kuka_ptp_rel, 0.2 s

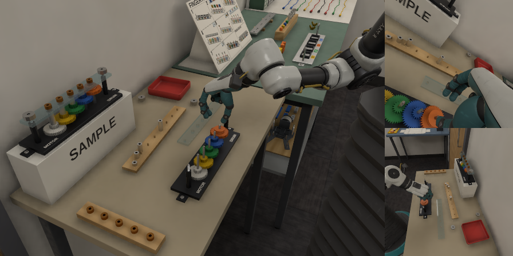R joints -18 30 126 -6 -86 65, 331 -394 104, 3 0 -100, 64 -77 2, 35, tips 15 22 124, 24 72 126, 6 71 125, -10 40 66, -22 39 59. Torso joints 407. Base. Camera 605 302 608, -23 -77 -59, -96 28 0

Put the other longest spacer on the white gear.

PTP_REL {A1 4.00, A2 2.77, A3 -4.83, A4 3.50, A5 2.52, A6 -0.70}
GRIP(35.1)
